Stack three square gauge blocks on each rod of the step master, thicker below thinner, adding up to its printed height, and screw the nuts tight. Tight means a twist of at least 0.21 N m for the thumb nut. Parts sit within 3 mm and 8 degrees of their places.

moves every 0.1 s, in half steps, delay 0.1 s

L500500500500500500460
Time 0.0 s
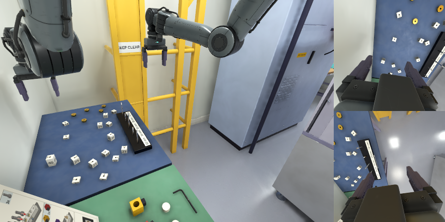C529 R483551461500600500588500547094e547512399 L373571401500600500588500547094e438513338

R508500499500508500500 L508502499500498500460
R519502494500520500500 L518504497500496500460
R543504488500528500500 L540508495
R566504482500530500500 L563512490500496500500
R585504476500530500500 L583518488500496500462
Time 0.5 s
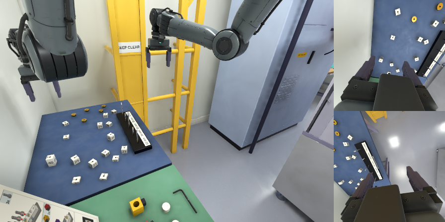C529 R492552459500600500596500529094e554515396 L381572399500600500587500549064e444516334

R597506474500530500500 L593520487500496500500
R599506473500530500500 L597520486500496500500
R598506471500528498500 L597520484500494498500
R598506471498528498500 L595520486
R599506473498530500500 L595520488500496500500
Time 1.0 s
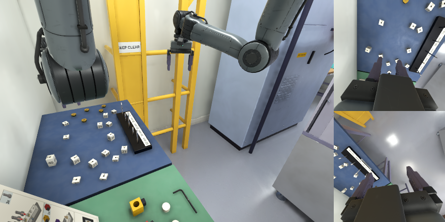C529 R519553451500600500600500501094e574520384 L408578396500600500585500553040e458521321

R599506473500530500500 L597520486500496500500
R598506471500530498500 L597520484500496500500
R596506472500530498500 L595520486500494500500
R595506474500528500500 L595520486
R587504476500528500500 L595518486500496498500
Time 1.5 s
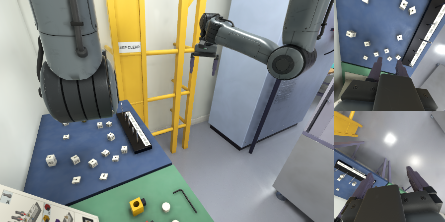C529 R547554443499600500596501472094e589520368 L435583392499600500583500556040e466521307

R577504477500530498500 L593518487500496498500
R562504484500530498500 L583516488500496500500
R548502487500530498500 L573516488500496500500
R533502490500522500500 L558512493500496500500
R523502494500510500500 L548510493500496500500
